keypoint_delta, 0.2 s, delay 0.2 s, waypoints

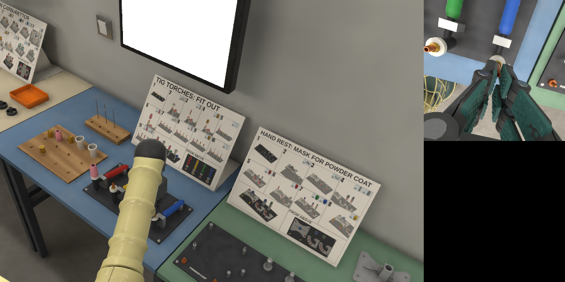R -96 899 716, 0 100 0, 82 0 -58, 7. Base. Camera 1026, 6 64 76, 100 -10 0

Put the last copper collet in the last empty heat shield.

R500504500505500496495500504 B500500500
